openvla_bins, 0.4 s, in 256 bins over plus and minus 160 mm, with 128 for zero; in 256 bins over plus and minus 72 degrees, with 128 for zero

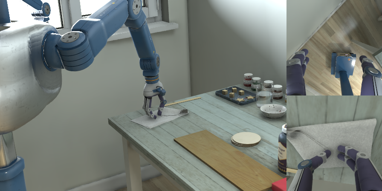R 55 77 1944, 12 92 37, -80 31 -51, 16, tips 0 -17 146, 12 16 147, -12 16 147. L -442 -163 2103, 7 94 34, 95 4 -32, 126, tips 0 75 145, 12 -74 147, -12 -74 147. Camera 759, -8 -94 -34

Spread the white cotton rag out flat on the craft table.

127 129 129 128 128 128 33 128 128 128 128 128 128 128 129 128 128 128 128 128 128 128 255 128 128 128 128 128 128 128 128 128
